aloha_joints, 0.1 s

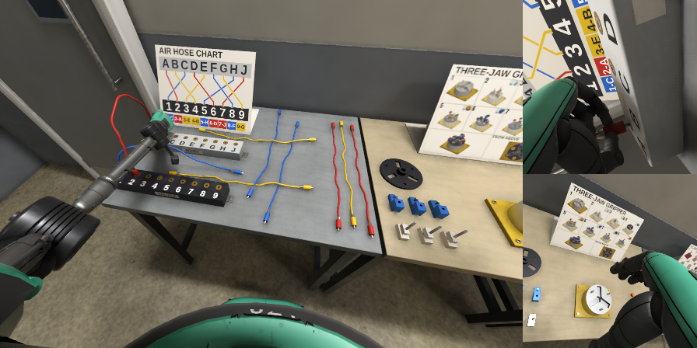R joints 71 114 -26 112 -85 95 -145, 296 -501 491, 1 0 -100, 86 -51 1, 96, tips 15 -12 123, 21 106 124, 4 106 125, -13 107 122, -28 104 102. L joints 41 32 -33 56 -19 -34 -6, 682 472 64, 34 84 -42, -91 40 6, 3, tips 17 -34 107, 19 -58 109, 7 -45 62, -10 -44 56, -22 -42 51. Torso joints 320. Base. Head 5 48. Camera 101 6 550, 62 6 -78, 8 -100 -1
[0.710, 0.556, -0.571, 0.969, -0.333, -0.592, -0.106, 0.03, 0.017, -0.034, 0.107, 0.019, -0.058, 0.109, 0.007, -0.045, 0.062, -0.010, -0.044, 0.056, -0.022, -0.042, 0.051, 1.242, 1.991, -0.461, 1.962, -1.489, 1.655, -2.537, 1.00, 0.015, -0.012, 0.123, 0.021, 0.106, 0.124, 0.004, 0.106, 0.125, -0.013, 0.107, 0.122, -0.028, 0.104, 0.102, 0.320, 0.000, 0.000, 0.000, 0.083, 0.842]

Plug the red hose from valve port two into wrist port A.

[0.706, 0.551, -0.570, 0.951, -0.345, -0.580, -0.094, 0.01, 0.021, -0.057, 0.092, 0.024, -0.036, 0.091, 0.007, -0.045, 0.063, -0.010, -0.044, 0.056, -0.022, -0.042, 0.051, 1.238, 1.987, -0.454, 1.962, -1.491, 1.659, -2.535, 1.00, 0.015, -0.012, 0.123, 0.021, 0.106, 0.124, 0.004, 0.106, 0.125, -0.013, 0.107, 0.122, -0.028, 0.104, 0.102, 0.320, 0.000, 0.000, 0.000, 0.083, 0.840]
